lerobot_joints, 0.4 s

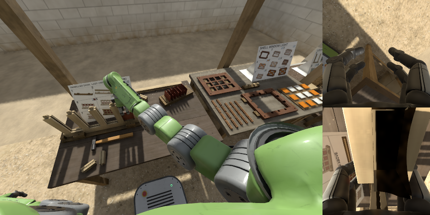R joints -30 54 11 34 138 124 -14, 605 110 905, -3 0 -100, -100 -2 3, 18, tips 18 -17 147, 18 17 146, -18 17 147, -18 -17 146. L joints 72 18 16 63 146 107 -61, 243 692 755, 5 14 -99, 70 70 13, 50, tips 18 33 147, 18 -33 146, -18 -33 146, -18 33 147. Torso joints 700. Base. Head -14 53. Camera 106 -15 1539, 59 -15 -80, -24 -97 0
{"right_j1.pos": -29.9, "right_j2.pos": 53.9, "right_j3.pos": 10.7, "right_j4.pos": 34.0, "right_j5.pos": 137.6, "right_j6.pos": 123.9, "right_j7.pos": -14.5, "right_grip.pos": 14, "right_thumb_x.pos": 18.4, "right_thumb_y.pos": -16.8, "right_thumb_z.pos": 146.9, "right_index_x.pos": 18.4, "right_index_y.pos": 17.1, "right_index_z.pos": 146.1, "right_middle_x.pos": -18.4, "right_middle_y.pos": 17.0, "right_middle_z.pos": 147.0, "right_ring_x.pos": -18.4, "right_ring_y.pos": -16.8, "right_ring_z.pos": 146.4, "left_j1.pos": 71.9, "left_j2.pos": 17.6, "left_j3.pos": 15.7, "left_j4.pos": 63.4, "left_j5.pos": 146.2, "left_j6.pos": 106.8, "left_j7.pos": -60.6, "left_grip.pos": 40, "left_thumb_x.pos": 18.4, "left_thumb_y.pos": 33.0, "left_thumb_z.pos": 146.6, "left_index_x.pos": 18.4, "left_index_y.pos": -33.0, "left_index_z.pos": 146.3, "left_middle_x.pos": -18.4, "left_middle_y.pos": -32.9, "left_middle_z.pos": 146.4, "left_ring_x.pos": -18.4, "left_ring_y.pos": 33.1, "left_ring_z.pos": 146.5, "t1.pos": 700.3, "forward.pos": 0.0, "left.pos": 0.0, "turn_left.pos": 0.0, "pan.pos": -14.1, "tilt.pos": 52.6}

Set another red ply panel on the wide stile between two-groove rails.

{"right_j1.pos": -29.9, "right_j2.pos": 52.8, "right_j3.pos": 17.3, "right_j4.pos": 33.9, "right_j5.pos": 132.0, "right_j6.pos": 132.7, "right_j7.pos": -20.0, "right_grip.pos": 6, "right_thumb_x.pos": 18.4, "right_thumb_y.pos": -12.2, "right_thumb_z.pos": 145.8, "right_index_x.pos": 18.4, "right_index_y.pos": 13.5, "right_index_z.pos": 145.1, "right_middle_x.pos": -18.4, "right_middle_y.pos": 10.7, "right_middle_z.pos": 145.4, "right_ring_x.pos": -18.4, "right_ring_y.pos": -11.9, "right_ring_z.pos": 145.4, "left_j1.pos": 72.0, "left_j2.pos": 17.6, "left_j3.pos": 15.7, "left_j4.pos": 63.4, "left_j5.pos": 146.2, "left_j6.pos": 106.8, "left_j7.pos": -60.6, "left_grip.pos": 40, "left_thumb_x.pos": 18.4, "left_thumb_y.pos": 32.9, "left_thumb_z.pos": 146.6, "left_index_x.pos": 18.4, "left_index_y.pos": -33.1, "left_index_z.pos": 146.2, "left_middle_x.pos": -18.4, "left_middle_y.pos": -33.1, "left_middle_z.pos": 146.3, "left_ring_x.pos": -18.4, "left_ring_y.pos": 33.5, "left_ring_z.pos": 146.5, "t1.pos": 700.4, "forward.pos": -0.1, "left.pos": -0.1, "turn_left.pos": 0.0, "pan.pos": -14.1, "tilt.pos": 52.6}
